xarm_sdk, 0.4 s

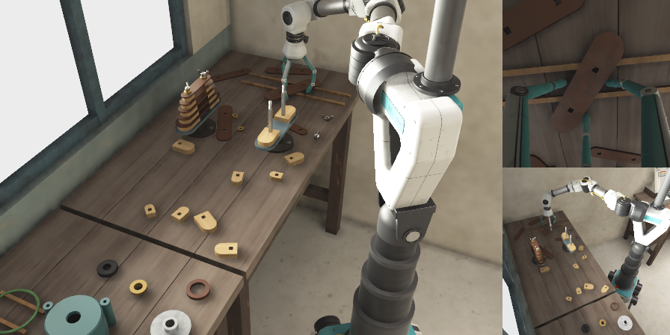R 58 -837 14, 0 0 -100, -32 95 0, 90, tips 0 -52 199, 44 26 199, -44 26 199. Base. Camera 481 841 1051, -12 -77 -63, -98 17 -3
arm.set_servo_cartesian([57.9, -837.0, 14.3, -179.9, 0.0, -161.5])
arm.set_gripper_position(439)
arm.move_thumb(0.0, -52.2, 199.5)
arm.move_index(44.4, 25.8, 199.4)
arm.move_middle(-44.4, 25.7, 199.5)
base.move(0.0, 0.0, 0.0)

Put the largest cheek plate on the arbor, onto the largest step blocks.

arm.set_servo_cartesian([58.1, -837.0, 14.4, -179.9, 0.0, -161.5])
arm.set_gripper_position(368)
arm.move_thumb(0.0, -44.7, 199.6)
arm.move_index(37.4, 22.0, 199.5)
arm.move_middle(-37.3, 21.9, 199.6)
